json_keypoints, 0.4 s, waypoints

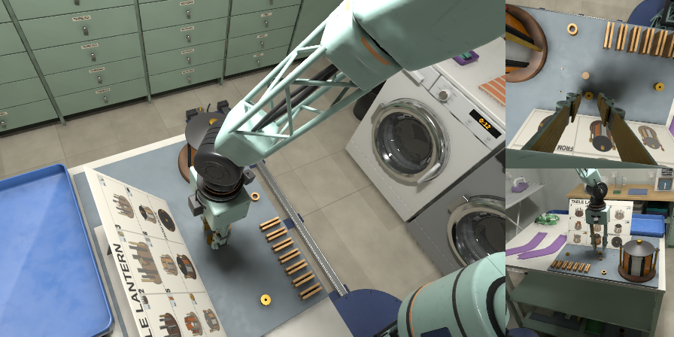R 531 -518 893, 0 0 -100, 0 100 0, 42. Camera 712 -229 1686, -38 -43 -82, -87 48 15
{"arm": {"points": [530.8, -518.0, 1013.5, 530.7, -549.0, 893.4, 530.8, -486.7, 893.5]}}

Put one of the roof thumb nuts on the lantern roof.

{"arm": {"points": [537.6, -519.4, 982.1, 537.6, -550.3, 862.1, 537.7, -487.9, 862.2]}}
